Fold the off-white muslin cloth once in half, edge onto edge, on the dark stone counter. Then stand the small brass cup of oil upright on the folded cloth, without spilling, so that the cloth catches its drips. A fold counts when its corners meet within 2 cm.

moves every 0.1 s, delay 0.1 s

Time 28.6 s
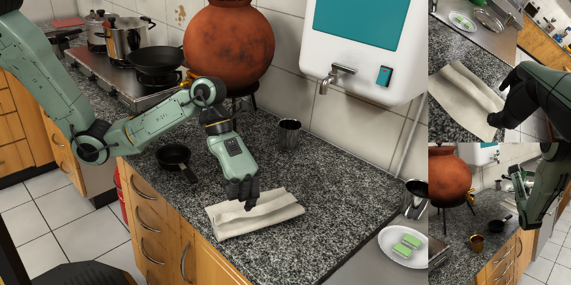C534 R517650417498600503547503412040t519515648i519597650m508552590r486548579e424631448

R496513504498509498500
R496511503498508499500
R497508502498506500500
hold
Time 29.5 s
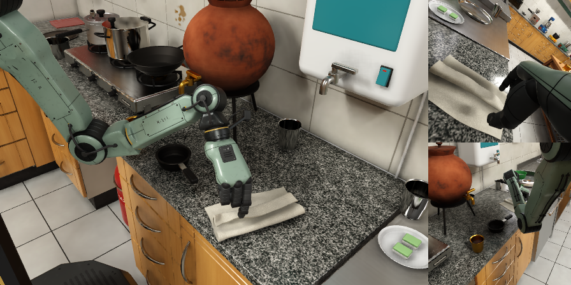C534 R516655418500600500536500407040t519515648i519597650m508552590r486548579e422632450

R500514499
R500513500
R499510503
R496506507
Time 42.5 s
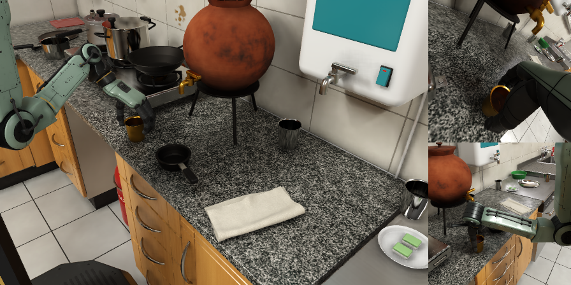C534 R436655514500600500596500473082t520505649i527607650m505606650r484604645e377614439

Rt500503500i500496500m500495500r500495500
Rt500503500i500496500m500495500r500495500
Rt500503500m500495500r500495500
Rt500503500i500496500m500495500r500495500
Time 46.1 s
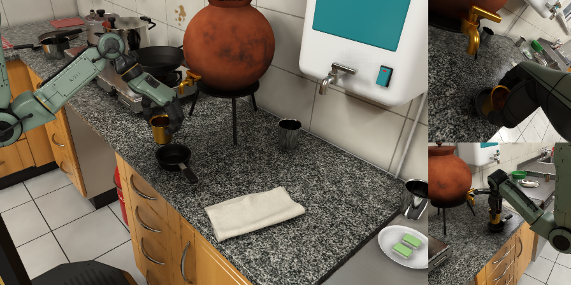C534 R469637477499600501596501473053t520519649i527590650m505592650r484585645e369614447

R535500466
R538500466t500519497m501492498
R539500466
R540499466
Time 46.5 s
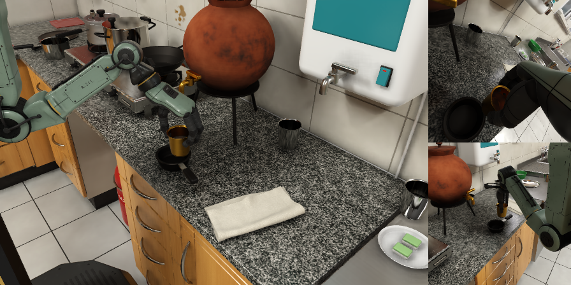C534 R483637464499600501596501473053t520518649i527590650m505592650r484585645e378615452

R541499466
R541500466
R541502466
R540505467
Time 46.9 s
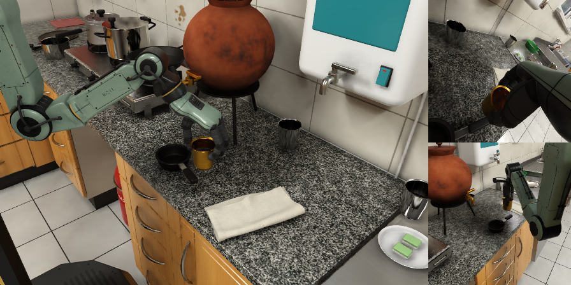C534 R501637448499600501596501473053t519518649i527590650m505592650r484585645e395614452

R540509467
R537512469
R533514473
R527514478
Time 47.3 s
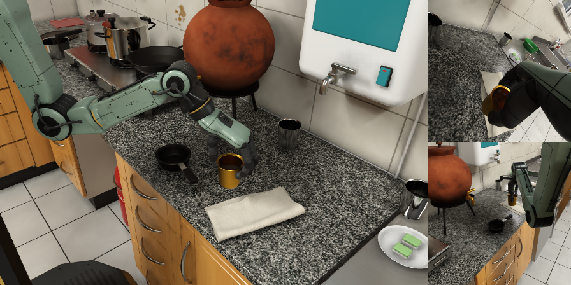C534 R518641433499600501596501473053t519518649i527590650m505592650r484585645e409611448

R521511483
R514507489
hold
hold
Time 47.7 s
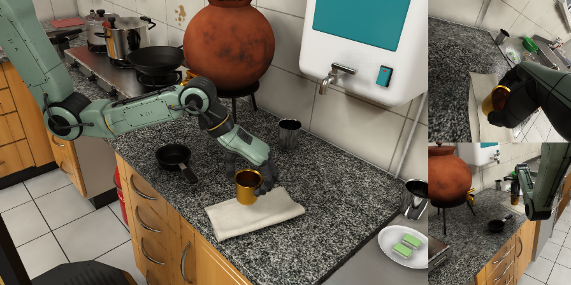C534 R526646426499600500596501473053t519518649i527590650m505592650r484585645e414609446

R500499501
hold
R503503498
R508508493
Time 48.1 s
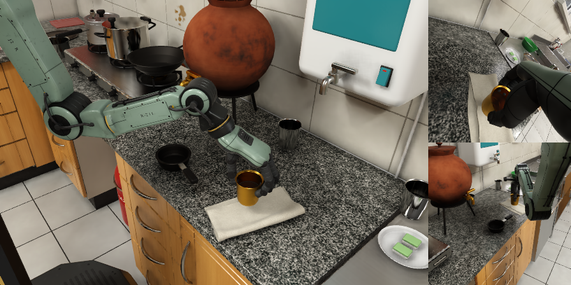C534 R526646426500600500596500473053t519518649i527590650m505592650r484585645e414609446

R510510492
R507510494
R503510497
R501510499
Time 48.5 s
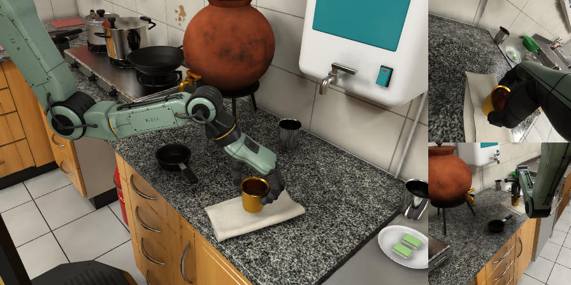C534 R529651423500600500596501473053t519518649i527590650m505592650r484585645e416609445

R500506500
hold
R500500500
hold
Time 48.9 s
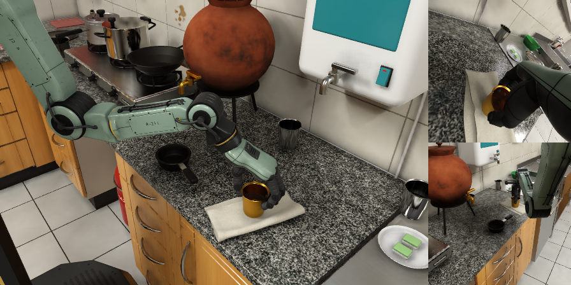C534 R530653423500600500596500473053t519518649i527590650m505592650r484585645e416609445

hold
Rt501510499i500494499m500496499
Rt500501500i500499500m500499500
Rt500499500i500501500m500501500r500501500
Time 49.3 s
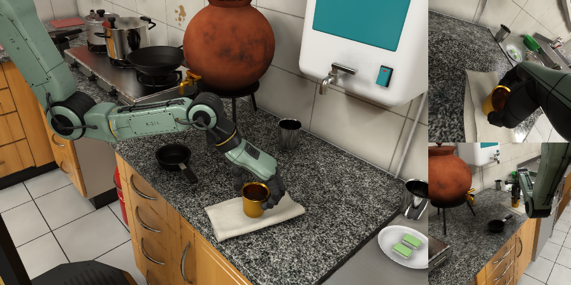C534 R530653423500600500596500473054t519518649i527590650m505592650r484585645e416609445

hold
Rt500500499i500501500m500501500r500502500
Rt500499500i500501500m500501500r500502500
Rt500496500i500506500m500505500r500506500
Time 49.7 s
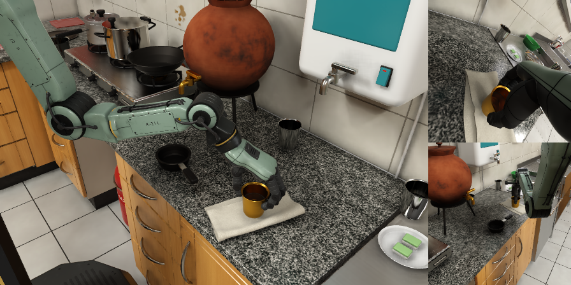C534 R530653423500600500596500473058t519516648i527592650m505594650r484586645e416609445

Rt500492500i500510500m500508500r500512500
Rt500492500i500511500m500510500r500515500
Rt500491500i500511500m500510500r500516500
Rt500491500i500510500m500510500r500515500
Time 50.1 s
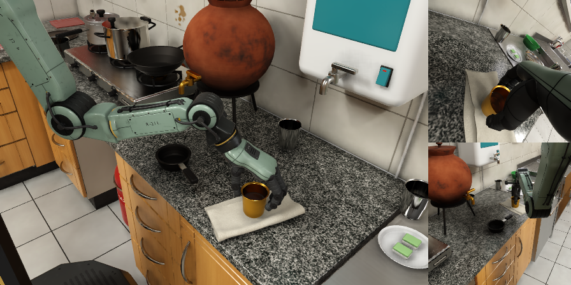C534 R530653423500600500596500473076t519508648i527603650m505603650r484600645e416609445

Rt500492500i500509500m500509500r500512500
hold
hold
hold
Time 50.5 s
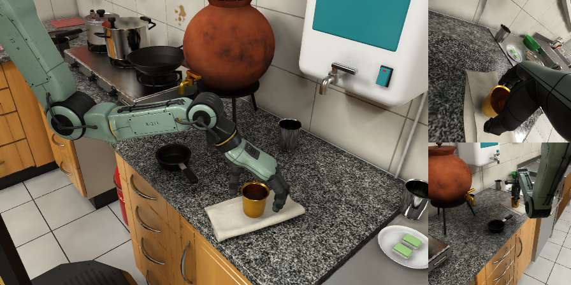C534 R530653423500600500596500473095t519499648i528613650m505613650r484614645e416609445

hold
hold
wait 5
R500494500
R500486501
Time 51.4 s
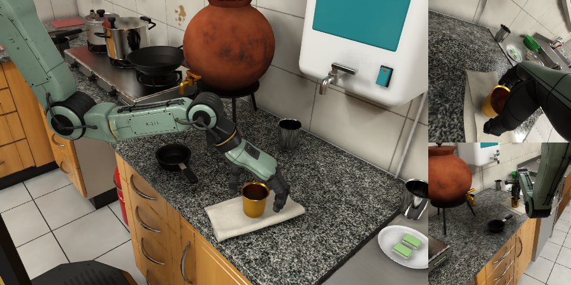C534 R529653423500600500596500473095t519499648i528613650m505613650r484614645e416609445

R500475501
R499466500
R495462501
R489463503
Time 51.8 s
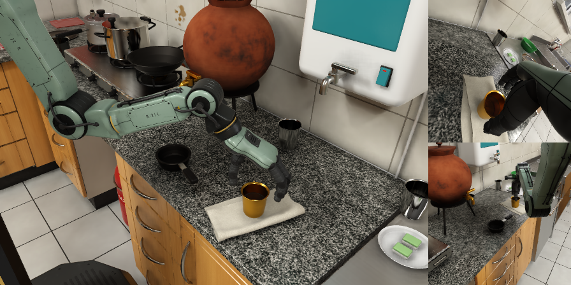C534 R529641423500600500596500473095t519499648i528613650m505613650r484614645e418608445

R487469503
R488477503
R492486502
R497495501
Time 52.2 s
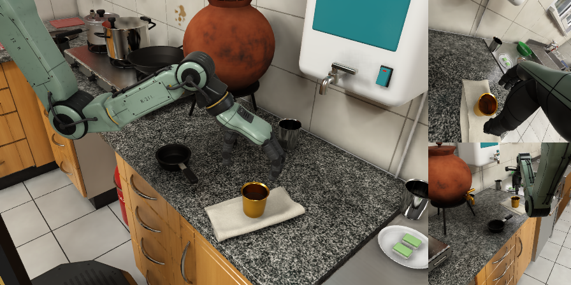C534 R524628425501600500596499473095t519499648i528613650m505613650r484614645e417608445

R500499500
hold
hold
hold
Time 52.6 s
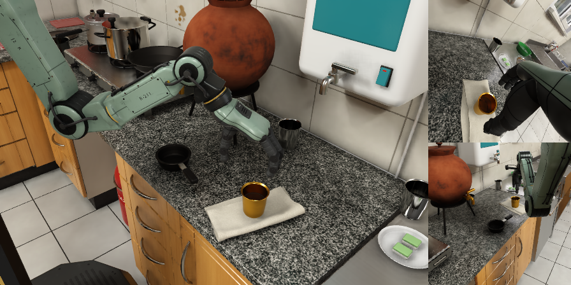C534 R524628425500600500596500473095t519499648i528613650m505613650r484614645e418608445

hold
hold
hold
hold
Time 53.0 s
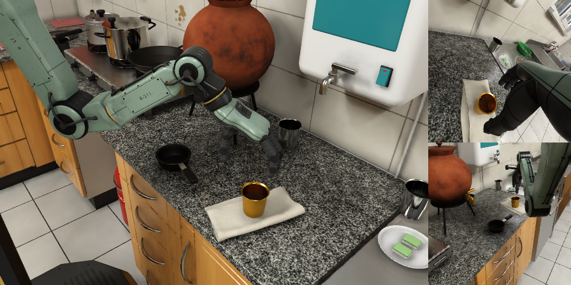C534 R524628425500600500596500473095t519499648i528613650m505613650r484614645e418608445

hold
hold
hold
hold
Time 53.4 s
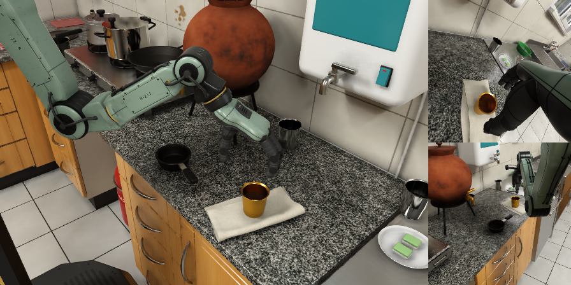C534 R524628425500600500596500473095t519499648i528613650m505613650r484614645e418608445

done
